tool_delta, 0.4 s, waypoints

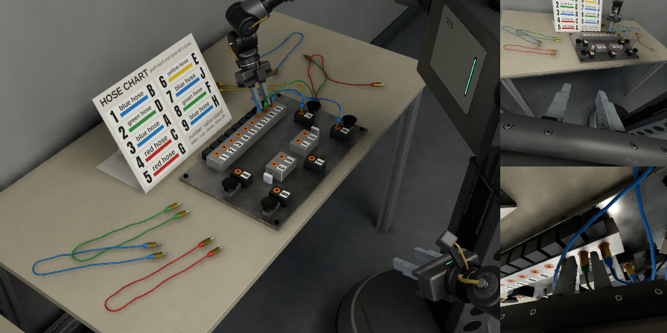R 55 1162 1591, 32 87 -38, 76 0 65, 22. L 309 903 751, -44 50 75, 86 0 50, 40. Base. Camera 1232, 1 67 74, 100 -1 0

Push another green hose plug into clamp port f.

R460500387500500500500 L500500500 B500500500
